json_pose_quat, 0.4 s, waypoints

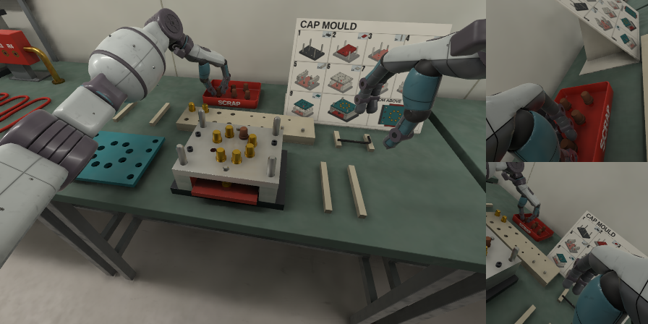R 605 -219 193, 12 2 -99, 98 15 12, 70, tips 22 13 153, 33 103 155, 9 103 154. L 1016 144 42, 7 -10 -99, -55 83 -12, 12, tips 21 -41 153, 34 -73 155, 8 -74 154. Base. Camera 260 5 412, 71 4 -70, 6 -100 0
{"right": {"position": [0.605, -0.219, 0.193], "rotation": [0.038, 0.650, 0.758, 0.045], "gripper": 0.070, "thumb": [0.022, 0.013, 0.153], "index": [0.033, 0.103, 0.155], "middle": [0.009, 0.103, 0.154]}, "left": {"position": [1.016, 0.144, 0.042], "rotation": [0.017, -0.288, 0.956, -0.057], "gripper": 0.012, "thumb": [0.021, -0.041, 0.153], "index": [0.034, -0.073, 0.155], "middle": [0.008, -0.074, 0.154]}, "base": [0.000, 0.000, 0.000]}

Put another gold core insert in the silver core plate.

{"right": {"position": [0.605, -0.218, 0.193], "index": [0.033, 0.104, 0.155], "middle": [0.009, 0.104, 0.154]}, "left": {"position": [1.009, 0.147, 0.091], "gripper": 0.017, "thumb": [0.021, -0.039, 0.153], "index": [0.034, -0.077, 0.154], "middle": [0.008, -0.077, 0.154]}}
